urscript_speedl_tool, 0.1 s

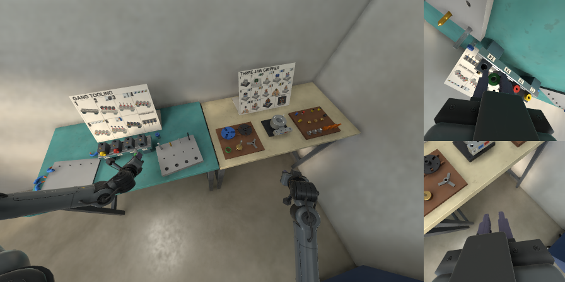R 380 690 216, 26 79 56, 95 -11 -29, 20. L -404 701 313, -22 57 79, -77 39 -50, 27. Base. Head 15 60. Camera 1674, 0 86 51, 100 0 0

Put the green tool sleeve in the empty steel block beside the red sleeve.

speedl(in_tool([0.000, 0.000, 0.000, 0.00, 0.00, 0.00]), a=5) # right
rq_move(200) # right
speedl(in_tool([-0.021, 0.141, 0.065, 0.07, -0.19, 1.17]), a=5) # left
rq_move(254) # left
set_base([0.000, 0.000, 0.00])
set_head([0.00, 0.00])
